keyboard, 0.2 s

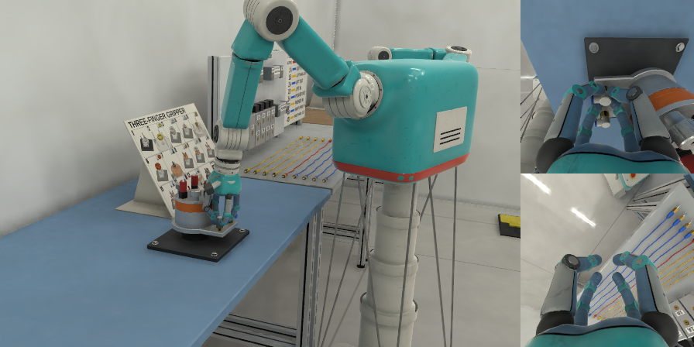R 430 310 1989, 0 100 0, -87 0 48, 26, tips 0 -20 123, 20 0 123, 0 20 123, -20 0 123. L -85 458 1238, -12 99 5, -90 -9 -42, 10, tips 0 9 123, 13 0 122, 0 -14 123, -11 0 123. Base. Camera 536, 1 26 96, 100 -3 0

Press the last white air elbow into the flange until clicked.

L> f2 s1 x10 index 0 0 1
